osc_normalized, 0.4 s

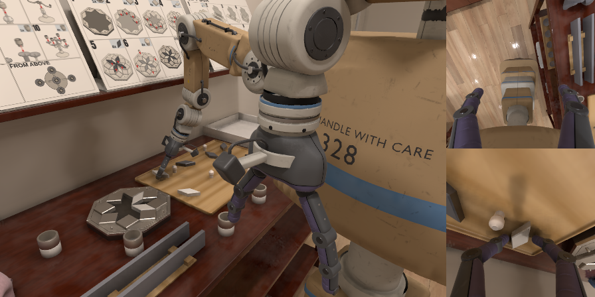R 86 -704 782, 33 -31 -89, 69 73 0, 39, tips 0 -28 146, 0 27 147. L 284 -32 1032, 0 0 -100, 0 -100 0, 126, tips 0 75 146, 0 -74 147. Base. Camera 513 140 1276, -59 -70 -40, -77 64 1

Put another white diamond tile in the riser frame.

[0.000, 0.000, 0.000, 0.000, 0.000, 0.000, 0.66, 0.000, 0.065, 0.000, 0.000, -0.061, 0.001, 0.000, 0.000, 0.000, 0.000, 0.000, 0.000, -1.00, 0.000, 0.000, 0.000, 0.000, 0.000, 0.000, 0.000, 0.000, 0.000]
